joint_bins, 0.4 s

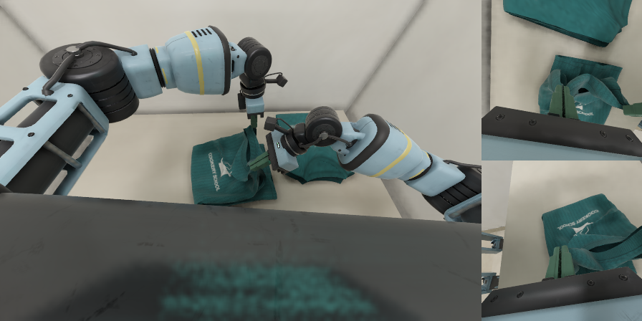R joints 76 38 -69 117 -93 64 -29, 385 -21 959, -9 65 -75, 99 14 0, 2. L joints 109 7 -97 69 95 -79 -20, 545 -13 974, 1 -8 -100, -99 -14 0, 2. Torso joints 470. Base. Camera 141 5 1374, 53 4 -85, 7 -100 0

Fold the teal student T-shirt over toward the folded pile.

122 137 122 136 117 128 129 0 121 116 121 114 125 132 127 0 128 128 128 128
